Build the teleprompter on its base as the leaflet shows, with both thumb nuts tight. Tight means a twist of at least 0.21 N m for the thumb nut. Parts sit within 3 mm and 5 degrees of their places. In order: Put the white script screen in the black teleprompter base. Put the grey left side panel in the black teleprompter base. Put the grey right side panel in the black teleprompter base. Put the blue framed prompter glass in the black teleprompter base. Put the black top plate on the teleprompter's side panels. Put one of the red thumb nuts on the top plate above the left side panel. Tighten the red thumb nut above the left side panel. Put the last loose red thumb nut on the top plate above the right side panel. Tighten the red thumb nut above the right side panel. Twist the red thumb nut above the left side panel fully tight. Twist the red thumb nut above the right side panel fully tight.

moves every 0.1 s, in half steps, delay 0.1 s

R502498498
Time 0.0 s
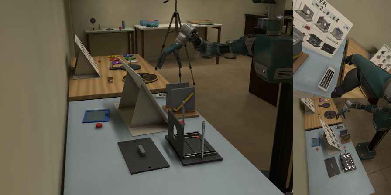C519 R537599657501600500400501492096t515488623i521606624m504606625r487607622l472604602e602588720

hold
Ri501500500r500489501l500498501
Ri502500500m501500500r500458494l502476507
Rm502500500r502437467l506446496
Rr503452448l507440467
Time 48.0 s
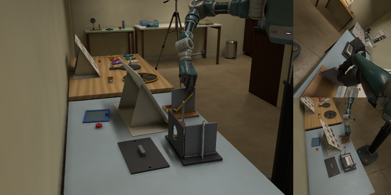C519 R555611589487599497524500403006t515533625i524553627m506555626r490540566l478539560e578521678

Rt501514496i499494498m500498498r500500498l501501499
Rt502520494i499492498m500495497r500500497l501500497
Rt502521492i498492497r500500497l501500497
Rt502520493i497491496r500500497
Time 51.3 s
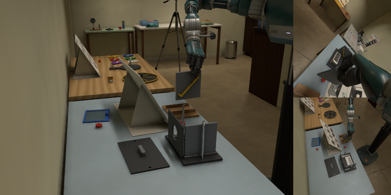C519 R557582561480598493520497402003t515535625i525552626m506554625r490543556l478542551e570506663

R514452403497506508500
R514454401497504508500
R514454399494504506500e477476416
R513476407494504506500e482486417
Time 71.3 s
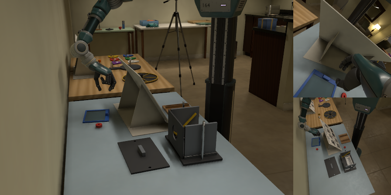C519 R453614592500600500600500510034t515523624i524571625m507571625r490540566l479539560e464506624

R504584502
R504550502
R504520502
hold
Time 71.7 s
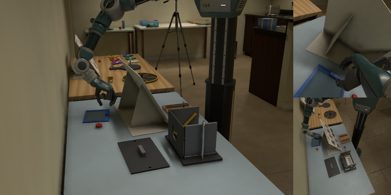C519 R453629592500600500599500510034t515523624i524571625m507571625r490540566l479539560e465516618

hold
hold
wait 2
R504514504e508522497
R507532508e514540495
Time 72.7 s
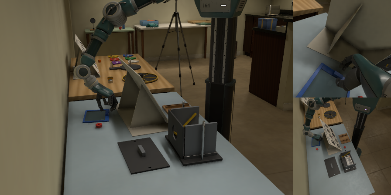C519 R454637593500600500599500510034t515523624i524571625m507571625r490540566l479539560e469525615

R502508502
hold
hold
hold
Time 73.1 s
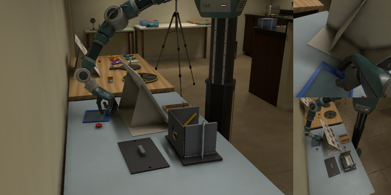C519 R453639593500600500599500510034t515523624i524571625m507571625r490540566l479539560e469526614

hold
hold
R504496500
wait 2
R502498500
hold
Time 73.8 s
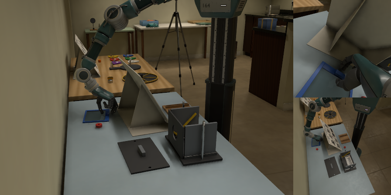C519 R453639593500600500599500510034t515523624i524571625m507571625r490540566l479539560e469526614

Rt500503500i500498500m500498500
Rt500505500i500495500m500496500
Rt500505500m500496500
Rt500504500i500495500m500496500
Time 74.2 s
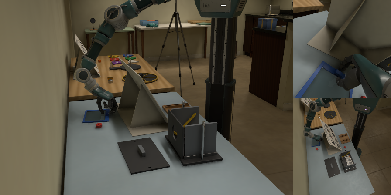C519 R453639593500600500599500510026t515527624i524567625m507567625r490540566l479539560e469526614

Rt500504500i500495500m500496500
Rt500504500i500495500m500496500
Rt500504500i500495500m500495500
Rt499504500i500495500m500495500
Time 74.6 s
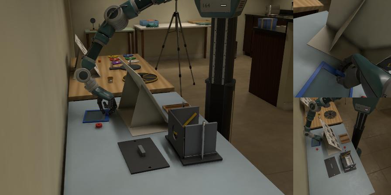C519 R453639593500600500599500510015t516532624i524561625m507562625r490540566l479539560e469526614

Rt499504500i500495500m500495500
Rt500499500m500495500
Rt500504499m500499499
Rt501513496i499495498m499496498r500500498l500500498
Rt502522492i498492496m499493496r500500497
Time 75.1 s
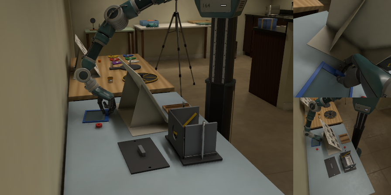C519 R453639593500600500599500510011t515533625i524558626m507558625r490540566l479539559e469526614

Rt502523492i498490496m499491496r500500497l500500497
Ri498489496r500500497
R504496502t502521492r500500497l501500498
R504488502r500500497l501501498
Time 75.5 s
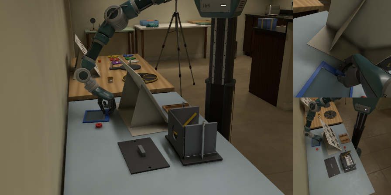C519 R453639593500600500599500510009t515535624i524558625m506558625r490540562l479539556e469526614

R504478502r500500497l500501498
R502464502
R502456502r500501497l500500498
R502466500
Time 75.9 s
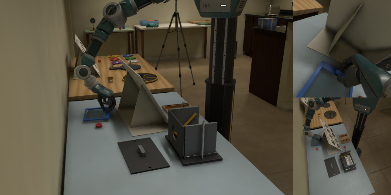C519 R453633593500600500599500510009t515534624i524558625m506558625r490540559l479540554e467520618

R504484500l500501498
hold
Rr499501499l500501499
R502498500500504500500
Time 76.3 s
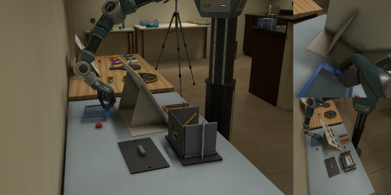C519 R453631593500600500599500510009t515534624i524558625m506558625r490541557l478541552e467519619

R494500496500520502500
R483500491500540504500r500502499l500500499
R477502490498552504500
R477502490498554502500e512522519
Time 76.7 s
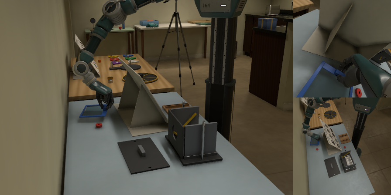C519 R450632591499600500599501487009t515534624i524558625m506558625r490543556l478542551e467520621

R479502490498554502500e512524521
R479502490500554504500e512520523
R479500488500554504500e512516523
R479502488500552504500e512516523
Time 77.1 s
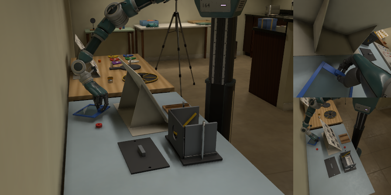C519 R445633589497600501587503451009t515534624i524558625m506558625r490543556l478542551e470524626

R479502488500552504500e510514521
R479504488500552504500e510512521
R479504488500554504500e510514521
R479504488500554504500e512514521
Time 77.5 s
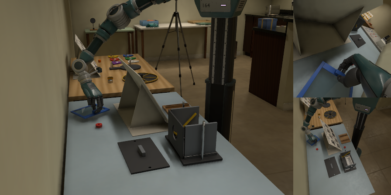C519 R440634586496600503563505423009t515534624i524558625m506558625r490543556l478542551e472526631

R479506490500554504500e512514519
R481510489500550504500e509514511
R487518491500536502500e512524499
R491520493500522502500e511532489
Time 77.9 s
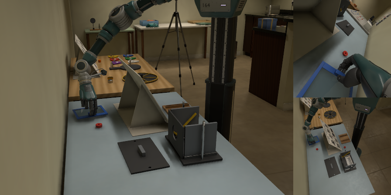C519 R436637584496600506534507406009t515534624i524558625m506558625r490543556l478542551e474528634

R496516496502510502500e511526487
R500504500502504502500
R502498500
hold
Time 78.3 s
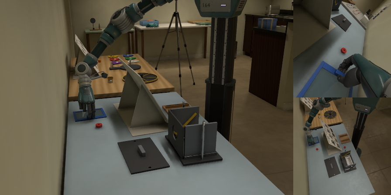C519 R435639583495600507529508405009t515534624i524558625m506558625r490543556l478542551e475531633

hold
R504500500500500500500t502516495i498491497m500493497
Rt501505499i499497499m500497499
Rt500499500i500501500m500501500
Ri500502500m500502500
Rt500499499i500502500m500502500
Rt500498500i500503500m500503500
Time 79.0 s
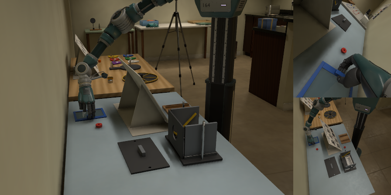C519 R435640583495600507529508405013t515532624i524560625m506560625r490543556l478542551e475531633

Rt500495500i500506500m500505500r500499501l500499501
Rt500490500i500511500m500511500r500499502
Ri500510500r500498506l500499504
Rr500499504l501499503
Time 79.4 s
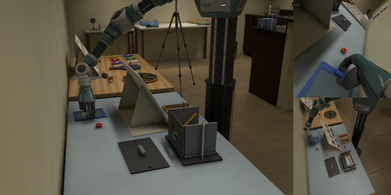C519 R435640583495600507529508405032t515523624i524570625m506570625r490542559l478540552e475531633

Rr500499507l501499506
Rr500499505l501499504
R502496502r500499503l501499504
R502488502r500500501l500500502
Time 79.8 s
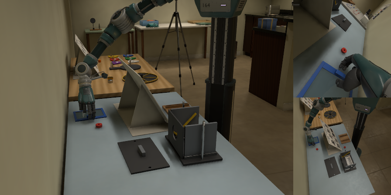C519 R435640583495600507529508405036t514521624i524572625m506572625r490540565l479539558e475531633

R504478500r500500501l500500501
R504466500
R504462502500504500500
R502472500508524501500
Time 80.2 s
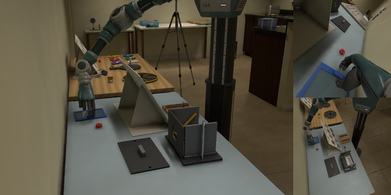C519 R435634583495600507528508404036t514521624i524572625m506572625r490540566l478539559e474526637

R502486498514544501500
R502492494518556501500
R500492496518560501500
R500492496518558499500e478460480
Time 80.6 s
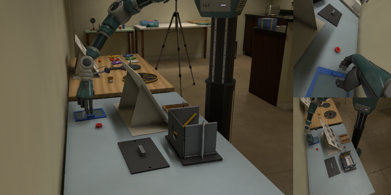C519 R435632583499598520494520402036t514521624i524572625m506572625r490540566l478539559e471519638

R498492498516554497500e478466472
R498492498514554495500e482472471
R500492500512556495500
R500492500510558493500
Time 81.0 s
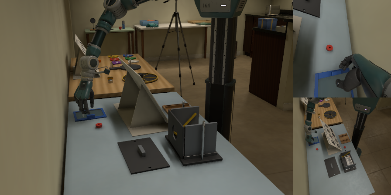C519 R434631583511596527459530414036t514521624i524572625m506572625r490540566l478539559e467512633

R500494500510560493500
R500494500508560493500
R500494500506560496500
R500494504502560496500
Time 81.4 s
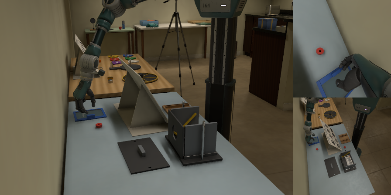C519 R433630583526593525429536439036t514521624i524572625m506572625r490540566l478539559e466511631

R500494504500560498500
R500494506500560500500
R502494504498558502500
R504494504498558504500
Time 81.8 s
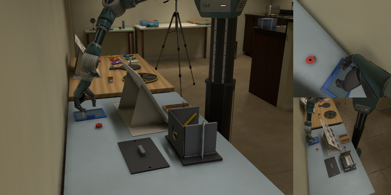C519 R433629583534593512411536473036t514521624i524572625m506572625r490540566l478539559e466511631

R506496504498560506500e500502496
R508496503499560510500
R506496504499560512500
R508496505501558514500
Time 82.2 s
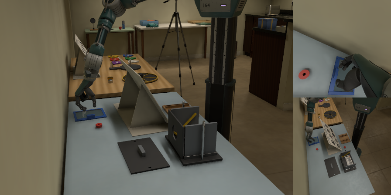C519 R434629584530595498405530512036t514521624i524572625m506572625r490540566l478539559e466512632

R508496503503558516500
R510496503508558519500
R510498501510560519500
R510498499512560519500e501524460
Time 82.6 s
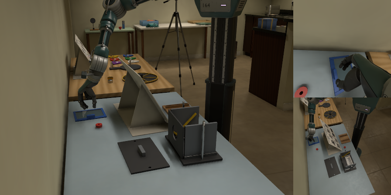C519 R434628584515599492415517550036t514521624i524572625m506572625r490540566l478539559e467515629

R510498499514560519500e500526452
R510496499518558519500
R508498499521558516500
R506498498523558516500
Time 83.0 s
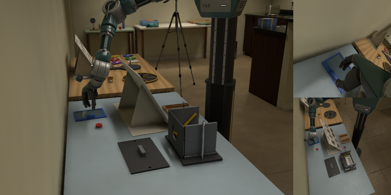C519 R435628584500600501442499581036t514521624i524572625m506572625r490540566l478539559e467521619

R508500495525558514500
R508498497521544508500
R504498498510522503500
hold
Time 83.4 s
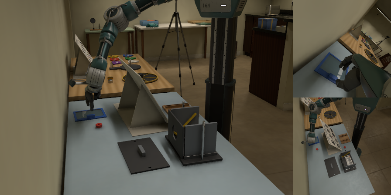C519 R435628584495599515469484594036t514521624i524572625m506572625r490540566l478539559e470527607

hold
hold
hold
hold
R500518500500498500500
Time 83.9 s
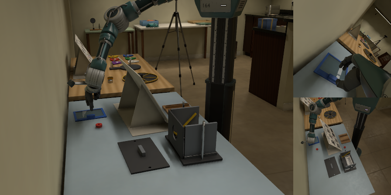C519 R435628584495599515469484594036t514521624i524572625m506572625r490540566l478539559e470527607

R498538500500496500500
R500548500
R502540500
R502530500
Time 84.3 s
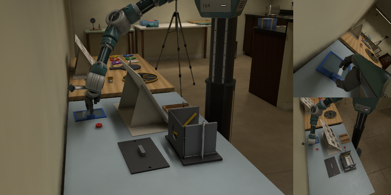C519 R434635584495599515467484593036t514521624i524572625m506572625r490540566l478539559e474533603

R502520500
hold
hold
R502498502
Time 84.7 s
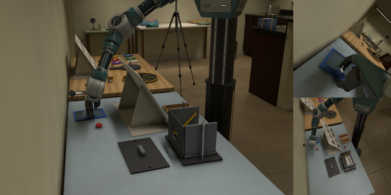C519 R434639584495599515467484593036t514521624i524572625m506572625r490540566l478539559e476535601

hold
Rt501503500i500497500m500498500
Rt501505500i500495500m500496500
Ri500495500m500496500
Rt500504500i500495500m500495500
